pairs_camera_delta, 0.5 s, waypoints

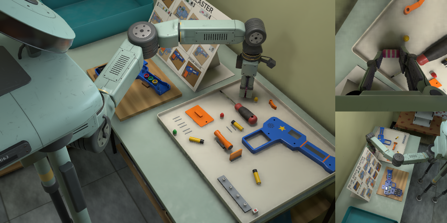R 289 -85 1443, 3 70 71, -21 70 -68, 42. Base. Camera 1004, -3 -71 -71

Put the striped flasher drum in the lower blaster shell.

position x=-4 y=-36 z=-36 rotation rx=+0.0 ry=-0.4 rz=-0.4 grip=-11
